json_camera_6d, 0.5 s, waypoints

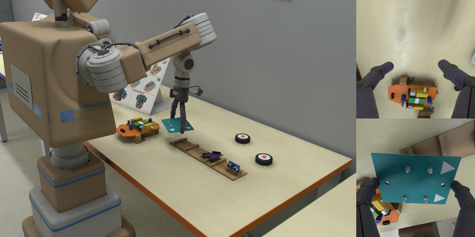R -3 16 1322, -10 93 36, 28 37 -89, 118, tips 0 -68 147, 0 66 148. L -294 -80 1515, 9 95 29, 66 -28 70, 74, tips 0 46 146, 0 -45 147. Base. Camera 613, 1 -92 -38
{"right": {"position": [-0.003, 0.016, 1.322], "rotation": [0.955, -0.005, 0.296, 0.277, 0.370, -0.887], "gripper": 0.118, "thumb": [0.000, -0.068, 0.147], "index": [0.000, 0.066, 0.148]}, "left": {"position": [-0.294, -0.080, 1.515], "rotation": [-0.747, -0.126, 0.653, 0.658, -0.279, 0.699], "gripper": 0.074, "thumb": [0.000, 0.046, 0.146], "index": [0.000, -0.045, 0.147]}, "base": [0.000, 0.000, 0.000]}

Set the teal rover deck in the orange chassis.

{"right": {"position": [-0.109, -0.017, 1.377], "rotation": [0.841, 0.301, -0.450, -0.534, 0.323, -0.782], "gripper": 0.103, "thumb": [0.000, -0.049, 0.151], "index": [0.000, 0.037, 0.151]}, "left": {"position": [-0.294, -0.080, 1.516], "rotation": [-0.747, -0.125, 0.653, 0.658, -0.279, 0.699], "gripper": 0.075, "thumb": [0.000, 0.047, 0.146], "index": [0.000, -0.046, 0.147]}, "base": [0.000, 0.000, 0.000]}
